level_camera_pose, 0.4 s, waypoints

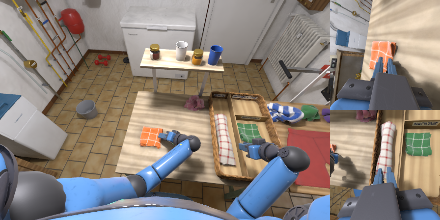R 362 632 250, -13 85 51, 98 5 17, 13. L -18 776 368, -67 60 45, 64 77 -6, 14. Base. Head 6 54. Camera 817, 0 81 58, 100 0 0
R590658313487585551598505517013 L495694342433560545564577494014 B500500500 E500500

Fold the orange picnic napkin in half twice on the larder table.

L499691340433559545564577494014
